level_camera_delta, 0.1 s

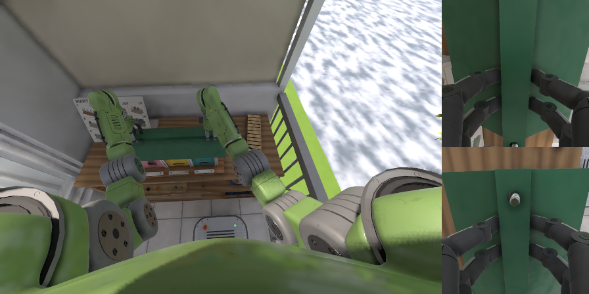R -50 651 458, -1 100 3, 5 3 -100, 26, tips 19 -21 146, 18 21 146, -18 21 145, -18 -21 146. L -445 650 438, 0 100 2, 5 2 -100, 26, tips 19 21 146, 18 -21 146, -18 -21 146, -18 21 146. Base. Camera 894, 0 86 50, 100 0 0

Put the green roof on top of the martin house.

R501501500500500500503t500498500i500501500m500501500r500499500 L499499500500500500503t500502500i500498500m500498500r500502500 B500500500
